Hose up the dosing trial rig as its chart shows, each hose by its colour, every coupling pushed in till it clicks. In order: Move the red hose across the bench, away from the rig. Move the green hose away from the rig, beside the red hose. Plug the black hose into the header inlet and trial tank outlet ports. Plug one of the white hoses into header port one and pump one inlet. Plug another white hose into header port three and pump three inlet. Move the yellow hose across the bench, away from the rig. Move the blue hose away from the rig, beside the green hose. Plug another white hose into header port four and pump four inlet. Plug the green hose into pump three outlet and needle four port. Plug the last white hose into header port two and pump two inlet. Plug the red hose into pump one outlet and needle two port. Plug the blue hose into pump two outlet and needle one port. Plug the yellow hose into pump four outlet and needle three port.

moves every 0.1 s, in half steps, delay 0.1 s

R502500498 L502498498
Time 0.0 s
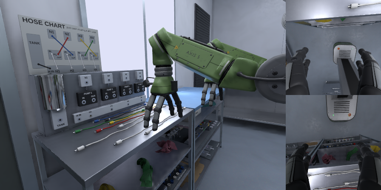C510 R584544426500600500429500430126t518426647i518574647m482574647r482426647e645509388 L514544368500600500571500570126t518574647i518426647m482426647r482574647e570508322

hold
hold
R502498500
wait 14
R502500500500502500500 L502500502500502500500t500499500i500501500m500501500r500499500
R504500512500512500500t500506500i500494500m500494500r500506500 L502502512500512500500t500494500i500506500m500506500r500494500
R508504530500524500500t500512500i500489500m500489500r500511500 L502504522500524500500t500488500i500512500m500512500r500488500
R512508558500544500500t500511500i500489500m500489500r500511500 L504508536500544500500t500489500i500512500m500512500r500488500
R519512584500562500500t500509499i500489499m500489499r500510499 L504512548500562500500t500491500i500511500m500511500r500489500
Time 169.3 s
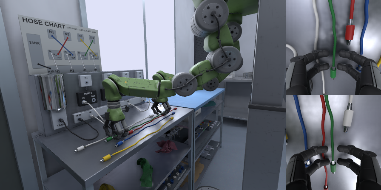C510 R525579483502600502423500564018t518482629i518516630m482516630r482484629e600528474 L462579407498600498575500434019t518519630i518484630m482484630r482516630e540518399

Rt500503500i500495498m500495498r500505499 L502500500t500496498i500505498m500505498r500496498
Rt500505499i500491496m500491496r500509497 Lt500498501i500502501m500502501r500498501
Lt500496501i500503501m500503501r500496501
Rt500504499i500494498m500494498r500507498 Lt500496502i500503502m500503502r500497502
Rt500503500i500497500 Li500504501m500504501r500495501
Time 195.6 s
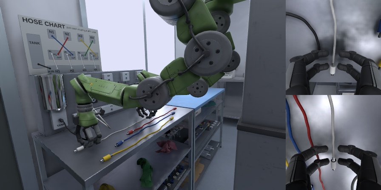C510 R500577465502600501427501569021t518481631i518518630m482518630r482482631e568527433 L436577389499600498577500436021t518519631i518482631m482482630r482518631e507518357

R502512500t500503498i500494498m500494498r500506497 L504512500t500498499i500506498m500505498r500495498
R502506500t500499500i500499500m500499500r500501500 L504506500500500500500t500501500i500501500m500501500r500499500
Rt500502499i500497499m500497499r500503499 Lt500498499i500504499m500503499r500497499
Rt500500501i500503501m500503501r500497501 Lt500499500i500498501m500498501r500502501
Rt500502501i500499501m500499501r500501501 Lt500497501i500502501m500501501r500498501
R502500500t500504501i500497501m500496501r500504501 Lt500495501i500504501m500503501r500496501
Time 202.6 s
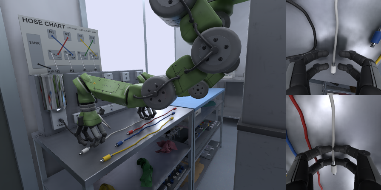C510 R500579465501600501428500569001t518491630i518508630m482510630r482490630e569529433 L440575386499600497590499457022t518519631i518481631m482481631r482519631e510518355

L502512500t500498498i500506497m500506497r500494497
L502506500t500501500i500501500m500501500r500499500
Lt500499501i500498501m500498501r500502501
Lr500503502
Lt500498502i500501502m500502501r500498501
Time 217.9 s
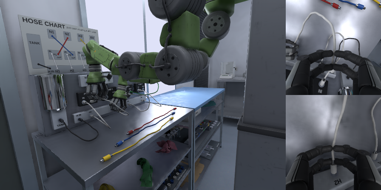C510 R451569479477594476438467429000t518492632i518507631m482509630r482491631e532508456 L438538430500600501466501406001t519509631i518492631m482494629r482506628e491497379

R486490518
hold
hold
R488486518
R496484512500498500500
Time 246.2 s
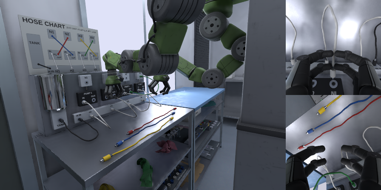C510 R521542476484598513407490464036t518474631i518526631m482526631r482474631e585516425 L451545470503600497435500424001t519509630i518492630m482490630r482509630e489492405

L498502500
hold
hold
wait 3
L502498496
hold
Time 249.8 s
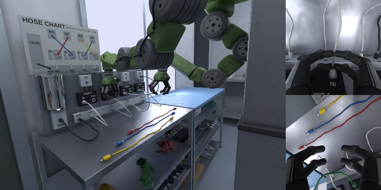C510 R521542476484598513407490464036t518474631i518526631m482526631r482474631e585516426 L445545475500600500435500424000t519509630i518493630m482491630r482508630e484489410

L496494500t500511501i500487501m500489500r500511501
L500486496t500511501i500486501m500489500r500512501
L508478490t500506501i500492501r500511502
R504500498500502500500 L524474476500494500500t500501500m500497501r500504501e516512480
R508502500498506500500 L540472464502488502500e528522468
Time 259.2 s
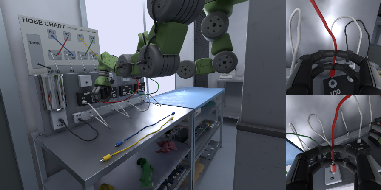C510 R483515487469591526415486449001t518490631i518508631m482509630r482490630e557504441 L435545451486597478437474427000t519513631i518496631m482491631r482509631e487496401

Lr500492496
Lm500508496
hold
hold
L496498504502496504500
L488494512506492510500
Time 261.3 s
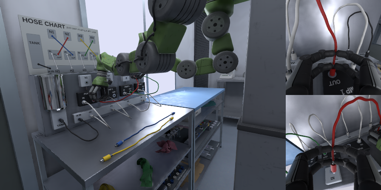C510 R483515487469591526415486449001t518490631i518508631m482509630r482490630e557504441 L429545456482596481442474423000t519513631i518496632m482491632r482509632e483495405

Lt500493496i500511493m500511494r500489494
Lt500492496i500512492m500512493r500488493
hold
Lt500496497i500505495m500506495r500493495
L496498502t500503499i500493498m500496498r500503498
Lt500507499i500485498m500489499r500510499
Lt500508500i500483500m500488500r500511500
Lm500488501r500510501
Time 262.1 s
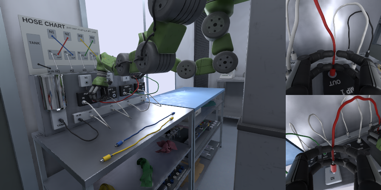C510 R483515487469591526415486449001t518490631i518508631m482509630r482490630e557504441 L429545457482596481442474423008t519515630i518491630m482489629r482512630e483495405

Li500495500m500488502r500504500
R502500500 Li500499500m500489502r500501500
Lm500493502
Lm500501500
Lm500504500
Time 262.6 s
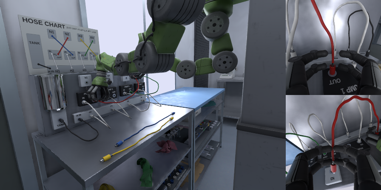C510 R482515487469591526415486449001t518490631i518508631m482509630r482490630e557504441 L428545457482597481442474422025t519520630i518480630m482476631r482520630e483495405

L506496494
L506496492
L508492494
L512486494m500501500
R500500498500498500500 L520474488500498498500
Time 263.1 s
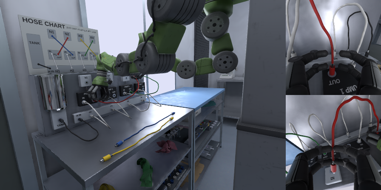C510 R483515487469591526415486449001t518490631i518508631m482509630r482490630e557504441 L429545457482597481442474422025t519520630i518480630m482479631r482520630e484495405

R498498494498496498500 L526464476502496498500t500503500i500497500m500497500r500503500
R494498486494490498500 L530462450506490494500t500506500i500494500m500494500r500506500
R486496478492484498500 L533468422510484490500
R478496472488480496500 L535476404514480490500
R468494468482476494500 L535482400520476492500
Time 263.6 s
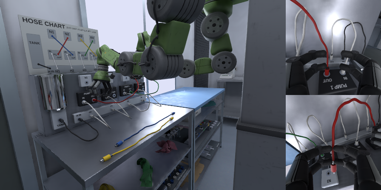C510 R481515485469593521419485443001t518490631i518508631m482509630r482490630e556502441 L436536447486598486447480418034t519525630i518475631m482475631r482525630e489495395

R456492468478474494500 L533488410526474500500
R448492470474474494500 L531494420530472508500
R442492472470474494500 L532498428534470510500
R440494474470476494500 L530498434534472512500
R444502484478482496500t500506496 L522496452524478510500
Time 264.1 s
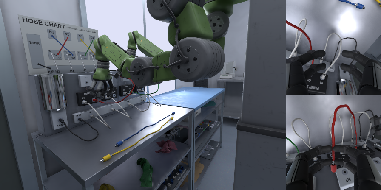C510 R468514476474596493433476430001t518490631i518508631m482509630r482490630e544492448 L445533424483598509468504405037t519526630i518474631m482474631r482526630e504504368

R452512498488488500500 L514498470514486506500
R464516508 L508500486506494502500
R476516512498500502500 L504500494
R488510510 Le490524508
R496504504
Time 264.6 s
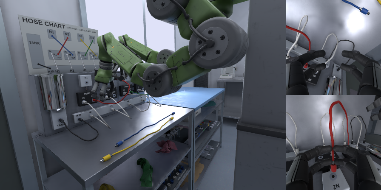C510 R456517475478595479439469427001t518490631i518508631m482509630r482490630e533488454 L448533418476595520479515404037t519526630i518474631m482474631r482526630e513509358

R500500500
hold
hold
Le494514504
hold
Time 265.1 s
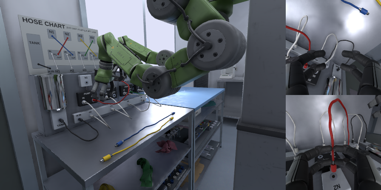C510 R455517475477595479439469427001t518490631i518508631m482509630r482490630e532488454 L448533417477595520479515403037t519526630i518474631m482474631r482526630e512510359

hold
hold
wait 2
L504500500
hold
L502498500
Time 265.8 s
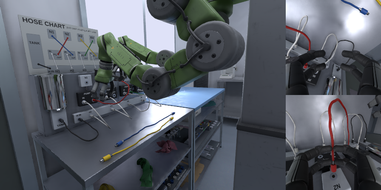C510 R455517475477595479439469427001t518490631i518508631m482509630r482490630e532488454 L448533417477595520479515403037t519526630i518474631m482474631r482526630e512511359

hold
hold
R494498508
R486496514500502500500
R484498516
R486500514500502500500
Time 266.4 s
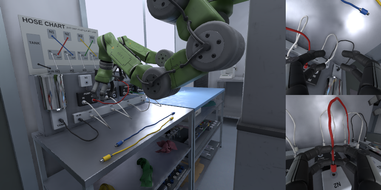C510 R453517477477595479439469427001t518490631i518508631m482509630r482490630e530487456 L448533418477595520479515403037t519526630i518474631m482474631r482526630e512511359

R492498510
R496496504
hold
hold
hold
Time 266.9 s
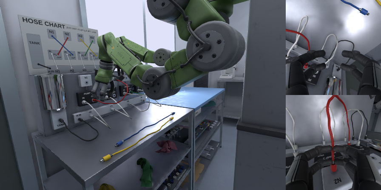C510 R451517479477595479438469428001t518490631i518508631m482509630r482490630e528486457 L448533417477595520479515403037t519526630i518474631m482474631r482526630e512511359

R494498506t500509494i500486491m500487492r500513492
R488498510t500512492i500482487m500483488r500517489
R490498510i500481487
R492498510
Rm500483489
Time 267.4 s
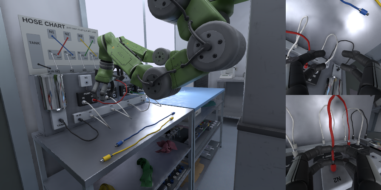C510 R450517480477595479438469428000t519491630i518507630m482508630r482490629e527485458 L448532417477595520479515403037t519526630i518474631m482474631r482526630e512511359

hold
Rt500512492
hold
hold
R494498506r500517489
R492498508
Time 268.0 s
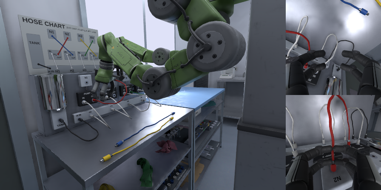C510 R449517480477595479438469428000t519491630i518507630m482508630r482490629e526485458 L448533417477595520479515403037t519526630i518474631m482474631r482526630e511511359

hold
hold
hold
R494498508i500482488r500517490
R496498506t500507495i500489492m500490493r500511493
R498498506t500497499i500502498m500502498r500499499
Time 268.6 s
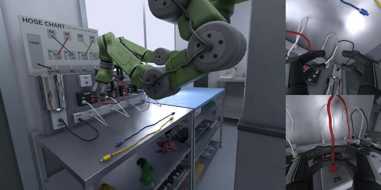C510 R449517480477595479438469428000t519491630i518507630m482508630r482490629e526485459 L448532417477595520479515403037t519526630i518474631m482474631r482526630e511511359

R500498504t500490500i500512500m500511500r500491501
R506490500t500489501i500513501m500512501r500489501
R514482496t500491501m500512502r500489502
R532472486504500502500t500497500m500506501r500494501
R548466476512500506500i500501500m500501500r500499500
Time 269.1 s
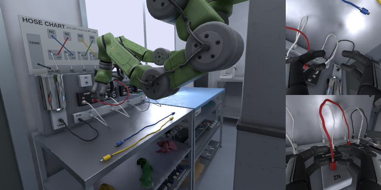C510 R450516481477595480438469428023t519480631i518519631m482519630r482481630e527485458 L447533418477595520479515403037t519526630i518474631m482474631r482526630e511511359

R562474458522500512500t500496500i500505500m500504500r500496500
R572486444528500516500t500494501i500506500m500505500r500495500
R576496438532502516500t500495500
R576500436534504518500r500498500 L502500500
R578506439532506516500 L502504498500496500500
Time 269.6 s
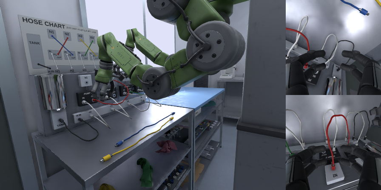C510 R466510470464593500440477423035t519475631i518525631m482525631r482475631e545497444 L448533417477595520479515403037t519526630i518474631m482474631r482526630e512511359

R580514449524518512500 L508508494500488498500
R576524462512530508500 L516514488502480494500
R570536480496544502500 L524522482502472490500
R564544494484552498500 L528526478502464486500
R562550500480556496500 L530528478502462486500
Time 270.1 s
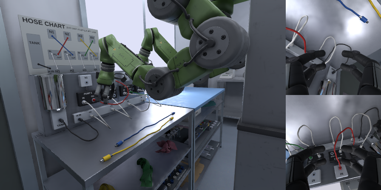C510 R485515459458587524426483435036t519474630i518526631m482526631r482474631e568512430 L451536415478596518493516402037t519526630i518474631m482474631r482526630e514511357

R562552504480556494500 L530530478500462486500
R566554510478556494500 L532532476498462488500
R570556516478556492500e544500492 L534534474498462488500e514518486
R574558520476554488500e544490490 L534534476496462488500e510526490
R576558524476554488500e538492490 L532534476496462488500e512514488
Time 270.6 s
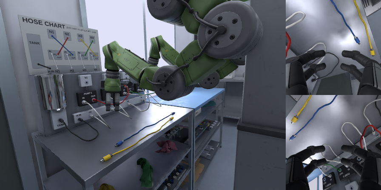C510 R503529461474593524404478484036t519474630i518526631m482526631r482474631e579516428 L459545408485598511531515406037t519526630i518474631m482474631r482526630e520512351

R574558526476554488500 L532536476494462488500
R574558526476554488500 L530538476494462488500
R572558526478554488500 L530538474496464488500e514504486
R570560524480552488500e516502486 L530536474496464488500e514508486
R564564520482548490500e514506486 L528538476496466490500e514506486
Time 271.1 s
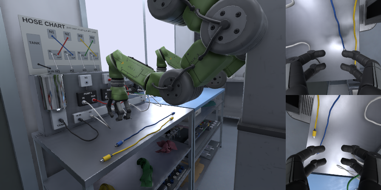C510 R523546468493599510408490537036t519474630i518526631m482526631r482474631e587516424 L468555402494600503563506423037t519526630i518474631m482474631r482526630e524514347

R554568516488542492500e506504492 L524542480496472494500e516508484
R540574510496534494500 L518546486496476498500
R528568506502526498500 L514542490498482500500
R516550504502516498500 L508532494498488502500
R510532502502508498500 L504520496498494502500
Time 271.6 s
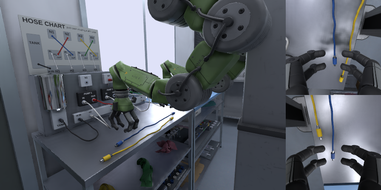C510 R537565471501600501427500569036t519474630i518526631m482526631r482474631e590522420 L474567397499600498581500441037t519526630i518474631m482474631r482526630e527517344

R506514500502504500500 L504510498
R502502498
hold
hold
R500508500500498500500t500506500i500496500m500496500r500504500 L500506498t500495500i500504500m500504500r500496500
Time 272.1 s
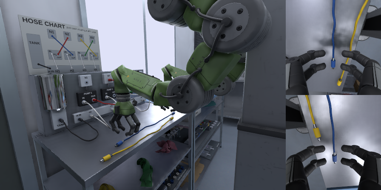C510 R538569472502600502430500572036t519474630i518526631m482526631r482474631e591524419 L474569396498600497582500443037t519526630i518474631m482474631r482526630e528517343

R500516502t500507500i500495500m500495500r500505500 L500516498t500494500i500505500m500505500r500495500
R500526502500496500500i500495500m500495500r500505500 L500526498i500505500m500505500
R500530502i500495500m500495500r500505500 L500530500i500505500m500505500r500495500
R500530500500498500500i500495500m500495500r500505500 L502530500t500499500i500505500m500505500r500495500
R500528500500498500500t500501500 L502526498t500498500
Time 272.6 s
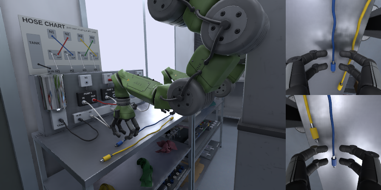C510 R538574472502600502429500570024t519481630i518521631m482521631r482479631e591526419 L474575396498600497582500443026t519521630i518479631m482479631r482521630e528519343

R500522500t500502500 L502520498502498500500t500497500
R502514498t500500499i500496498m500497498r500504498 L500512500t500501500
Rt500501500i500499500m500499500r500501500 L500506500500500500500t500499499i500505498m500505498r500495498
Ri500498499m500498499r500502499 Lt500501500i500501500m500501500r500499500
R500500500t500501501i500501501m500501501r500498501 Lt500498500i500503499m500503499r500497499
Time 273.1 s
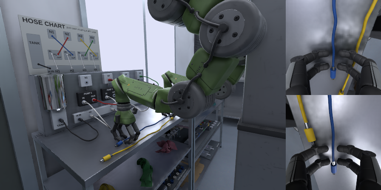C510 R538579472502600502428500569018t519482630i518516630m482516630r482484630e592528419 L474579396498600498583500444020t519519630i518483630m482483630r482517630e528521342

Rt500502501i500498501m500498501r500502501 Lt500495499i500506498m500506498r500494498
Rt500505501i500496501m500496501r500504501 Lt500494498i500508497m500508496r500492496
Rt500505500i500495500m500495500r500505500 Lt500495498i500507497m500507497r500493497
Rt500504500i500495500m500495500r500506500 Lt500496499i500505498m500506498r500494498
Rt500504500i500495500m500495500r500506500 Lt500497500
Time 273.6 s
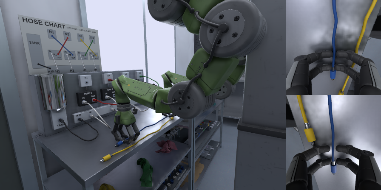C510 R537579472502600502428500569010t519487631i518513631m482513631r482487631e592528419 L474580396499600498583500444005t519513628i518492627m482490628r482510628e528521342

Ri500495500m500495500r500505500 Lt500497500i500504499m500506498r500494498
Rt500503500i500495500m500500499r500500499 Lt500497500i500505499m500507498r500493498
Rt500504500i500495500m500500499 Lt500496499
Rt500505500i500494500 Li500506498m500508497r500492497
Rt500500499i500498499m500498499r500502499 Lt500496499
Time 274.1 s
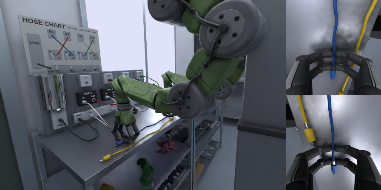C510 R537579472502600502428500569003t519490631i518509631m482511631r482489631e592528419 L474579396498600498583500444002t519511629i518493628m482491629r482510629e528521342

Rt500502498i500495497m500494498r500506498 L500502500i500506497m500508496
Rt500505496i500491495m500491496r500509496 Lt500495498m500509496r500491496
Rt500507496i500489494m500490495r500511495
Ri500490494m500490494 Li500507497
hold
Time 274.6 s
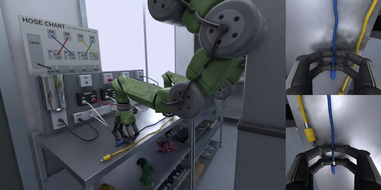C510 R537579472502600502428500569001t519490631i518508631m482510631r482491631e592528419 L474579396498600498583500444002t519510629i518493629m482491629r482509629e528521342

hold
Lr500491496
hold
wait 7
R486496500 L500496500
R474484500 L500484500
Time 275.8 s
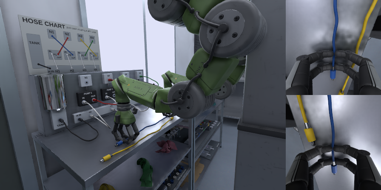C510 R538579472502600502428500569001t519491631i518508631m482510631r482491631e592528419 L474579396498600498583500444002t519510630i518493629m482491630r482509629e528521342

R480460498500496500500e488498514 L502458504502504502500
R494440494502488502500 L500432512504512506500
R490428496504476504500 L492412520506524512500
R478426498504464504500 L484400526508538516500e490490508
R464428502504454504500 L476396532510546520500
